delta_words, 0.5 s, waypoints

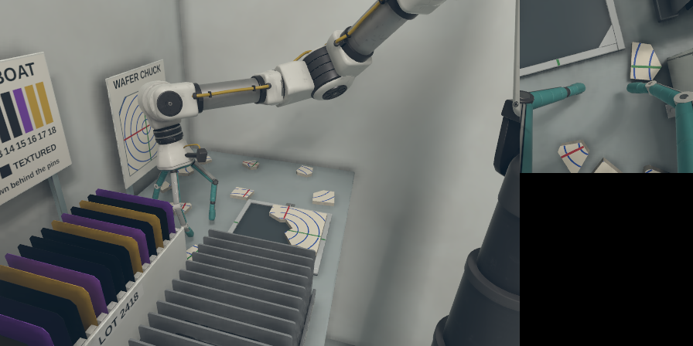R -147 506 707, 20 97 -12, -87 12 -48, 133, tips 0 -42 200, 36 21 200, -117 68 179. Base. Camera 1337, 1 47 88, 100 -1 0

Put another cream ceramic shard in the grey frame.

R right 10 up 17 near 11 tipnear 1 tipright 1 open 4t500500500i500500500m495500497 B500500500
